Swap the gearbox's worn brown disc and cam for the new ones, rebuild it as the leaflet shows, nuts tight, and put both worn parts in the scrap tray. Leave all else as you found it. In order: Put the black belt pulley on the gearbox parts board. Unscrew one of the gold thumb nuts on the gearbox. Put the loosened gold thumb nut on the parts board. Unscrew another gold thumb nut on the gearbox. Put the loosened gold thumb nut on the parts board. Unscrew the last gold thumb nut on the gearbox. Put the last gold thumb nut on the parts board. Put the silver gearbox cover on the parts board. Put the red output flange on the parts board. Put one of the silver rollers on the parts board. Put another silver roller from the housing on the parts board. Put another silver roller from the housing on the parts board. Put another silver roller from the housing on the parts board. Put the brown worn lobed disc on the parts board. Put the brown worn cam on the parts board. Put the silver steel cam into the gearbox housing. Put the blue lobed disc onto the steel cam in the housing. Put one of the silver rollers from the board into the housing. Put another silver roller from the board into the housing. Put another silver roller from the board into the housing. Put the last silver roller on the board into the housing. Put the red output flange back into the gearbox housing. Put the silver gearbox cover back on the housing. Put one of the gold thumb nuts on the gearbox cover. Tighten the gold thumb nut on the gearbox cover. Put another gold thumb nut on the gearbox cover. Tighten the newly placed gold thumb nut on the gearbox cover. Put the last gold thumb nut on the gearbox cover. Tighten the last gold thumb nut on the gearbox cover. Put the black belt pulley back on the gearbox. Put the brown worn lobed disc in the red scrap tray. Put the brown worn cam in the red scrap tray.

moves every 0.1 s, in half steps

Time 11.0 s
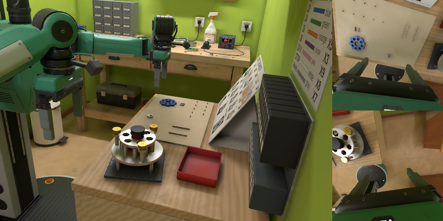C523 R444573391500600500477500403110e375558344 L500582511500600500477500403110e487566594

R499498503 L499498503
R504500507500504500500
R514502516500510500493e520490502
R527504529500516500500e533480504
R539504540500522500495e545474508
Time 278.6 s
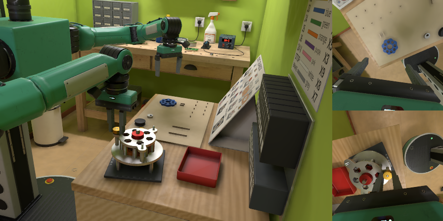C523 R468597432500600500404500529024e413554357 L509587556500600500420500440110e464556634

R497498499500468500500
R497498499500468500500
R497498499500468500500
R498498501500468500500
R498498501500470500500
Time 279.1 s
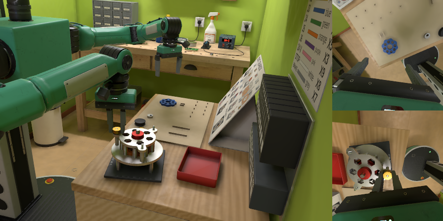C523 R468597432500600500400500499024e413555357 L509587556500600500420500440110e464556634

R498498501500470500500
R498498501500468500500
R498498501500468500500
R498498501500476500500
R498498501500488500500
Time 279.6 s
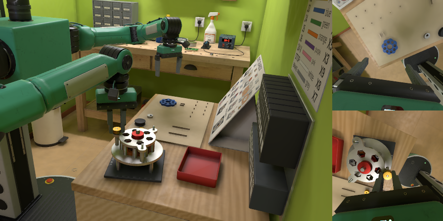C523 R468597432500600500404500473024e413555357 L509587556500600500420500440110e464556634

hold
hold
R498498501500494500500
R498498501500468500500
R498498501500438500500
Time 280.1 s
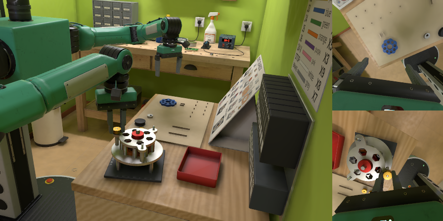C523 R468597432500600500405500467024e413555357 L509587556500600500420500440110e464556634

R496498501500424500500
R496498501500422500500
R496498501499420498500
R498498501499420498500
R497498499500420500500
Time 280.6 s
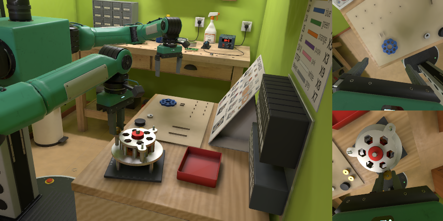C523 R467597431501600500455500411024e413557357 L509587556500600500420500440110e464556634

R498498501500422500500
R498498501500422500500
R498498501500420500500
R497498499500420500500
R497498499500426500500
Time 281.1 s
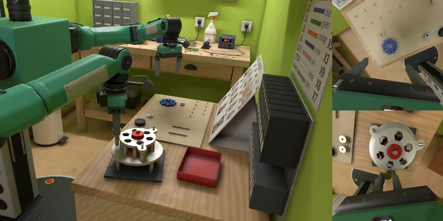C523 R467597431500600500525500403024e413558357 L509587556500600500420500440110e464556634

R497498499500454500500
R498498501500482500500
hold
hold
hold
hold
R498496501
hold
R498498501
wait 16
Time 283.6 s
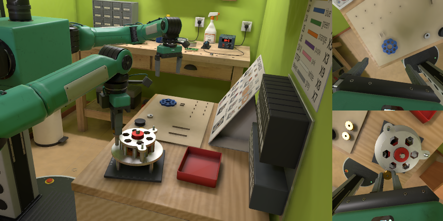C523 R467597431500600501545500411024e413559357 L509587556500600500420500440110e464556634

R498498501500500500516
hold
hold
hold
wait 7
R497498499500510500500
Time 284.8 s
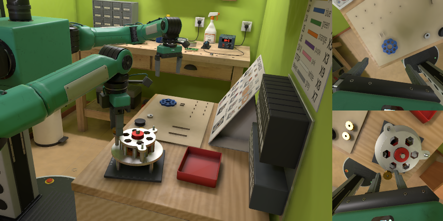C523 R467597431500600501545500411040e413559357 L509587556500600500420500440110e464556634

R497498499500534500500
R498498501500554500500
R498500501500562500500
R500500500500564500500
R499498498500564500500
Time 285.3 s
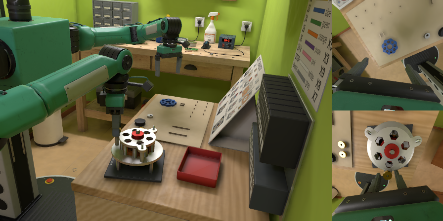C523 R468597431500600500501500400040e413559357 L509587556500600500420500440110e464556634

R497498499500562500500
R498498501500562500500
R498498501499562498500
R498498501499564498500
R498500501502564499500
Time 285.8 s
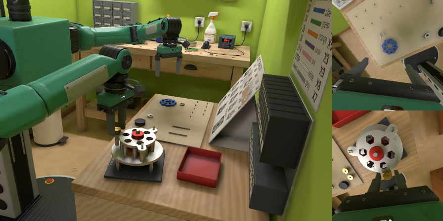C523 R468597431501600500446500416040e413559357 L509587556500600500420500440110e464556634

R498500501502562499500
R497498499500562500500
R497498499500564500500
R498498501500564500500
R498500501500562500500
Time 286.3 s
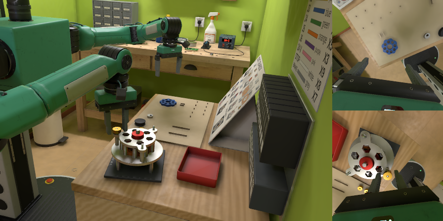C523 R468597431501600500409501459040e413559358 L509587556500600500420500440110e464556634

R498498501500562500500
R497498499502564499500
R497498499502564499500
R497500499500562500500
R498498501500562500500
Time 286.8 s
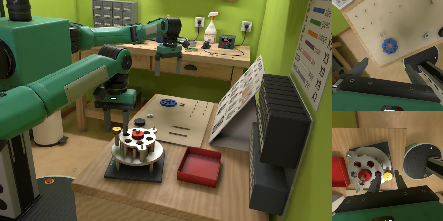C523 R468597431501600500401501510040e413560357 L509587556500600500420500440110e464556634

R498498501500564500500
R498498501500564500500
R498500501500562500500
R498498501500562500500
R498498501500564500500
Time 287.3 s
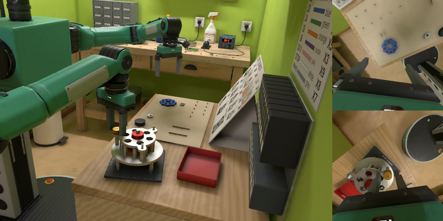C523 R468597431500600500426500567040e414560358 L509587556500600500420500440110e464556634

R498498501500564500500
R498498501500554500500
R497498499499530498500
hold
hold
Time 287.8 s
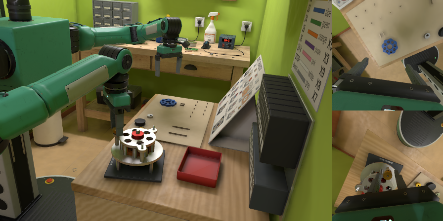C523 R468597431501600499456501590040e414560358 L509587556500600500420500440110e464556634

hold
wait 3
R500498500500500500496
hold
R498500501500500500496
hold
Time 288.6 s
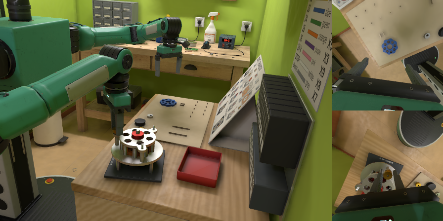C523 R468597431501600499455501590032e414560358 L509587556500600500420500440110e464556634

R497498499500500500496
R497498499
R498498501500500500496
hold
R497498499502500499496
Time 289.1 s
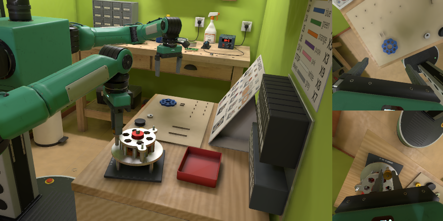C523 R468597431500600499455501590024e414560358 L509587556500600500420500440110e464556634

hold
R497498499500500500496
hold
R498498501500500500505
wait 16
R497498499500486500500
R497498499500456500500
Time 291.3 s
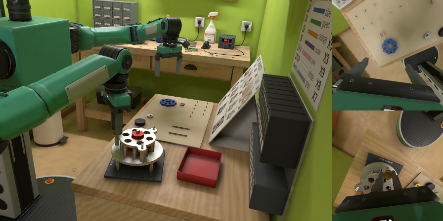C523 R468597431501600500452500588024e414560358 L509587556500600500420500440110e464556634

R497498499500432500500
R498498501500420500500
R498498501500418500500
R498498501500418500500
R497498499499418498500
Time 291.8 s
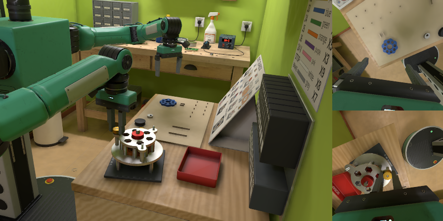C523 R468597431501600500407500537024e414561358 L509587556500600500420500440110e464556634

R497498499499418498500
R497498499497420499500
R497498499497420499500
R500498500500418500500
R500498500500418500500
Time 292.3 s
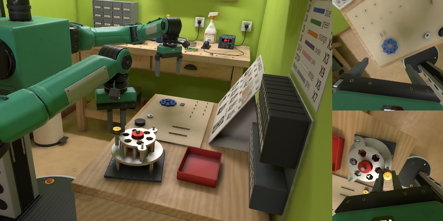C523 R468597431501600500407501464024e414562358 L509587556500600500420500440110e464556634

R497498499500418500500
R497498499500418500500
R497498499499418498500
R497498499499418498500
R497498499500420500500
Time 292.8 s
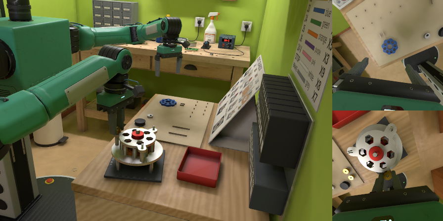C523 R468597431501600501456501410024e414563358 L509587556499600500420500440110e464556634

R498498501500420500500
R498498501500418500500
R498498501500418500500
R498498501499418498500
R498498501499430498500
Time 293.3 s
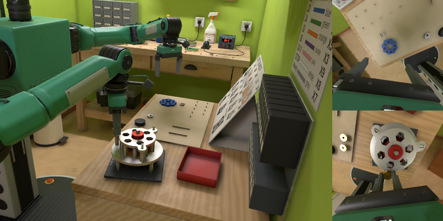C523 R468597431500600501529501404024e414564358 L509587556500600500420500440110e464556634

R498498501500462500500
R498498501500488500500
hold
hold
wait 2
R498496501e500490500
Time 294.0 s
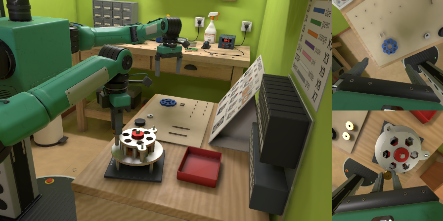C523 R468597431500600501545501411024e414564358 L509587556500600500420500440110e464556634

hold
R498498501e503504501
hold
hold
hold
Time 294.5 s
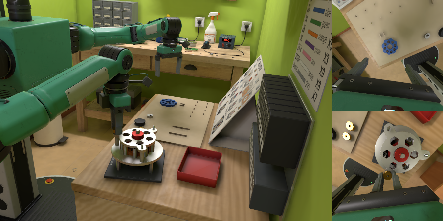C523 R468597431500600501545501411024e414564358 L509587556500600500420500440110e464556634

hold
hold
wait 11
R498498501500500500516
hold
hold
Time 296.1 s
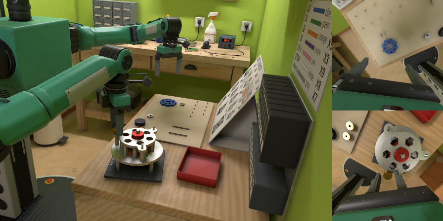C523 R468597431500600501545501411040e414564358 L509587556500600500420500440110e464556634

hold
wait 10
R497498499500512500500
R497498499500536500500
R498500501500556500500
R498500501500562500500
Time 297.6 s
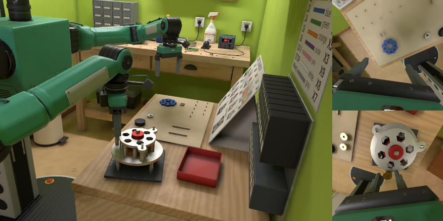C523 R468597431500600501518501402040e414564358 L509587556500600500420500440110e464556634

R498498501500562500500
R497498499500564500500
R497498499500564500500
R499498498500564500500
R500498500499562498500
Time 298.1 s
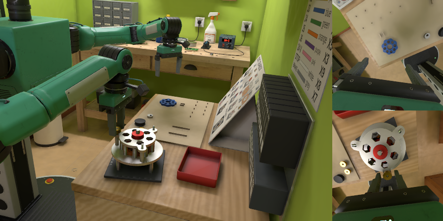C523 R468597431500600501461501408040e414564358 L509587556500600500420500440110e464556634

R498500501499562498500
R496500501502562499500
R497498499502564499500
R497498499500564500500
R498498501500562500500
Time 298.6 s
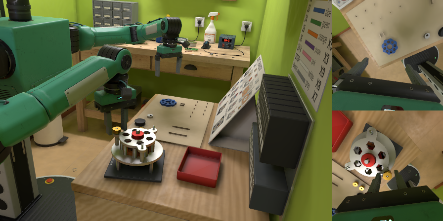C523 R468597431501600500420501440040e414564358 L509587556500600500420500440110e464556634

R498498501500562500500
R498498501500564500500
R498498501500564500500
R498498501500562500500
R499498498500562500500
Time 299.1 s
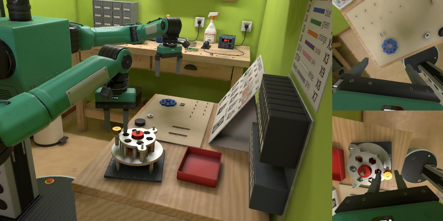C523 R468597432501600500400501494040e414565359 L509587556500600500420500440110e464556634

R499498498502564499500
R497498499502564499500
R496498499500562500500
R498498501500562500500
R498500501500564500500
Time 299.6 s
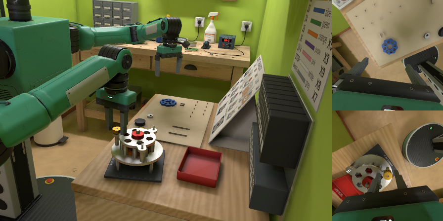C523 R468597431501600500416501554040e414565359 L509587556500600500420500440110e464556634

R498500501500564500500
R498498501500562500500
R498498501500562500500
R498498501500552500500
R498498501499528498500
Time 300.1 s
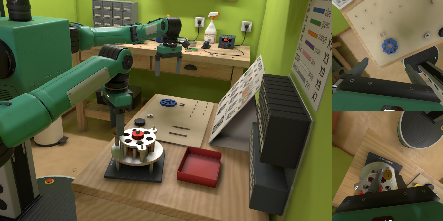C523 R468597431500600500454501589040e415565359 L509587556500600500420500440110e464556634

hold
R497500499500500500500
hold
hold
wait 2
R498498501500500500496
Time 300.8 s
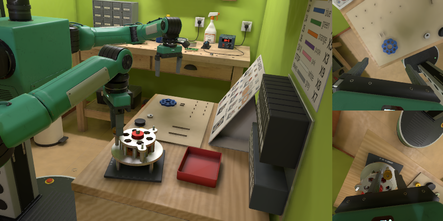C523 R468597431501600499455501589040e415565359 L509587556500600500420500440110e464556634

hold
R497498499500500500496
R497498499
R497498499500500500496
R498498501
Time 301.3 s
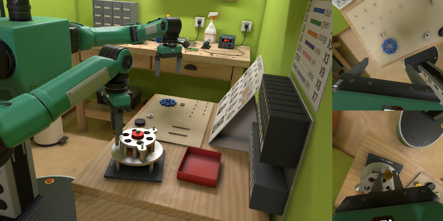C523 R468597431500600499455501589027e415565359 L509587556500600500420500440110e464556634

R498498501500500500496
hold
R497498499499500498496
hold
R497498499500500500496
hold
R498498501500500500505
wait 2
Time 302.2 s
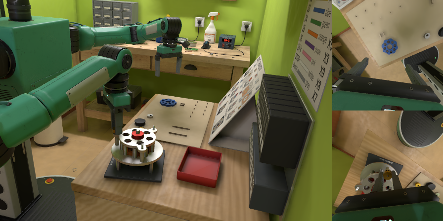C523 R468597431501600499455501589024e415565359 L509587556500600500420500440110e464556634

hold
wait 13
R497498499500484500500
R497498499500454500500
R497498499500430500500
R497498499500420500500
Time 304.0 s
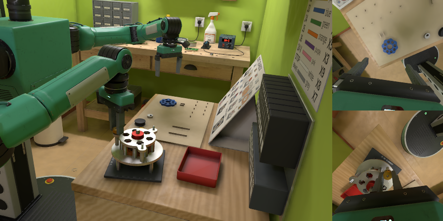C523 R468597431501600500426501567024e414566359 L509587556500600500420500440110e464556634

R497498499500418500500
R498498501500418500500
R497498499500418500500
R497498499500418500500
R497498499500418500500
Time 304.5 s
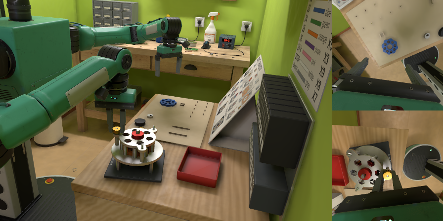C523 R468597431501600500400501499024e414566359 L509587556500600500420500440110e464556634

R500498500500418500500
R500498500499420498500
R500498500499420498500
R498498501499418498500
R498498501499418498500
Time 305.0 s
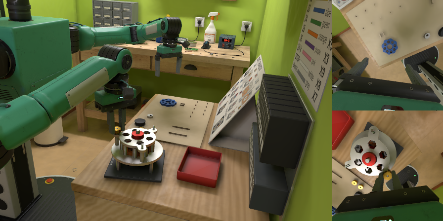C523 R468597431501600501427501431024e414567359 L509587556500600500420500440110e464556634

R498498501499418498500
R498498501499418498500
R498498501499418498500
R498498501500418500500
R498498501500418500500
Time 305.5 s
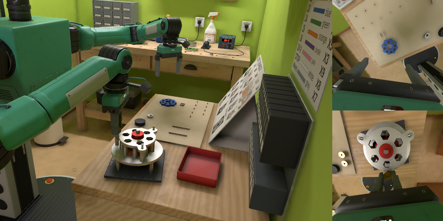C523 R468597431500600501494501400024e414567359 L509587556500600500420500440110e464556634

R498498501500418500500
R498498501500420500500
R498498501499434498500
R498498501499464498500
hold
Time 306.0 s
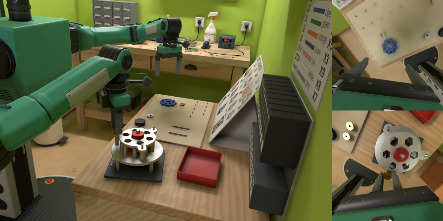C523 R468597431500600501545501411024e414567359 L509587556500600500420500440110e464556634

hold
R498498501500500500500
hold
R498496501e500492500
hold
R498498501
hold
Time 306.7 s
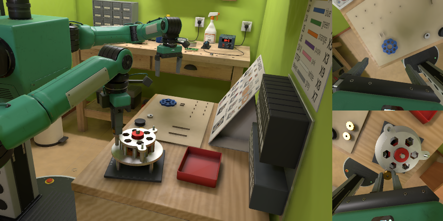C523 R468597431500600501545501411024e414566359 L509587556500600500420500440110e464555634

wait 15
R498498501500500500516
hold
hold
hold
hold
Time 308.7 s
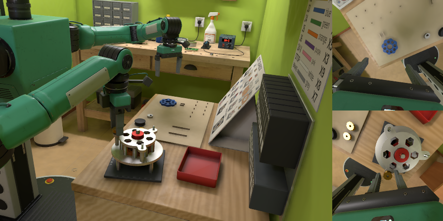C523 R468597432500600501545501411040e414566359 L509587556500600500420500440110e464555634

hold
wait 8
R497498499500512500500
R497498499500536500500
R498500501500556500500
R498500501500562500500
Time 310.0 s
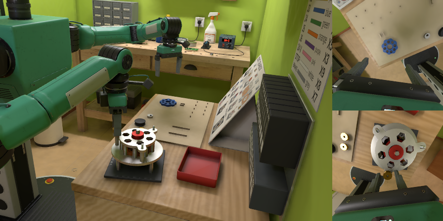C523 R468597432500600501518501402040e414566359 L509587556500600500420500440110e464555634

R498498501500562500500
R497498499500564500500
R497498499500564500500
R497498499500562500500
R498498501499562498500
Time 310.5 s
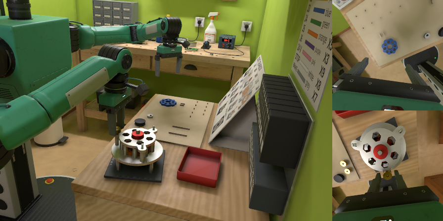C523 R468597431501600501461501408040e414567359 L509587556500600500420500440110e464555634

R498500501499564498500
R498500501502564499500
R499498498502562499500
R499498498500562500500
R498498501500564500500
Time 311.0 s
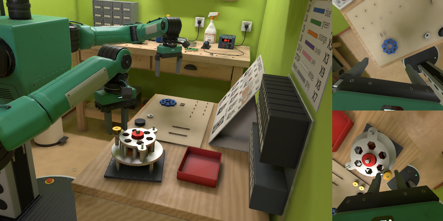C523 R468597431501600500417501444040e414567359 L509587556500600500420500440110e464555634

R496498501500564500500
R498498501500562500500
R498498501500562500500
R498500501500564500500
R497498499500564500500
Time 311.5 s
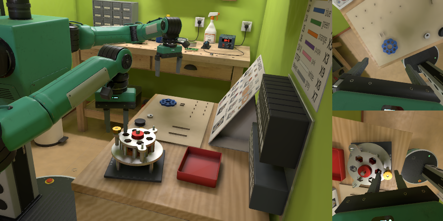C523 R468597432501600499400501499040e415568359 L509587556500600500420500440110e464555634

R497498499502562499500
R497498499502562499500
R498498501500564500500
R498498501500564500500
R498498501500562500500
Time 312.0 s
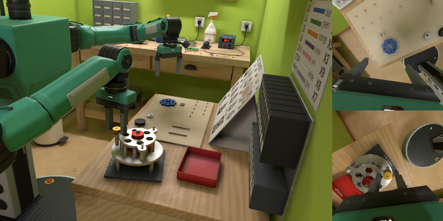C523 R468597431501600500416501554040e415568360 L509587556500600500420500440110e464555634

R497500499500562500500
R498500501500564500500
R498498501500564500500
R498498501500550500500
R497500499500526500500
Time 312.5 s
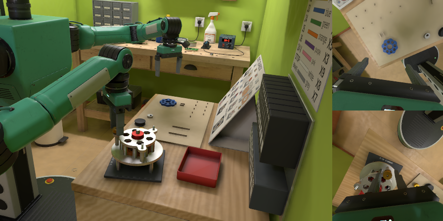C523 R468597432500600499454501589040e415569360 L509587556500600500420500440110e464555634

hold
hold
hold
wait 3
R498498501499500498496
hold
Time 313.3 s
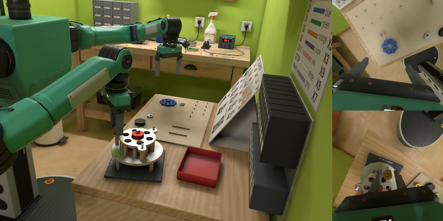C523 R468597431501600499454501589035e415569360 L509587556500600500420500440110e464555634

R497498499500500500496
R497498499500500500496
R499498498500500500496
R498498501500500500496
R498498501500500500496
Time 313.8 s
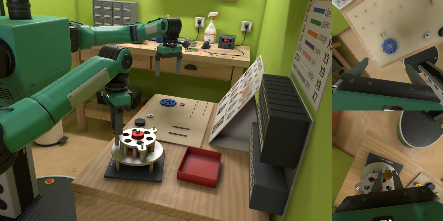C523 R468597431500600499454501589026e415569360 L509587556500600500420500440110e464555634

R498498501500500500496
R498498501500500500496
R497498499500500500496
hold
R497498499500500500496
hold
hold
hold
R497498499500500500505
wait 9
R498498501
hold
hold
hold
R497498499500486500500
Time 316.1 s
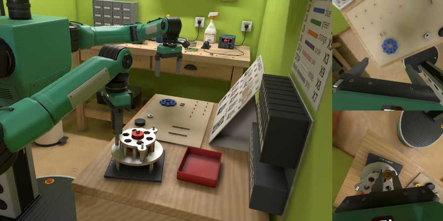C523 R468597431500600499454501589023e415569360 L509587556500600500420500440110e464555634

R497498499500454500500
R498498501500428500500
R498498501500420500500
R498498501500420500500
R498498501500418500500
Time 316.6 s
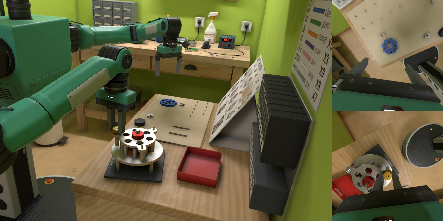C523 R468597431501600500409501542023e415569360 L509587556500600500420500440110e464555634

R498498501499418498500
R498498501499418498500
R498498501500418500500
R498498501500418500500
R498498501499418498500
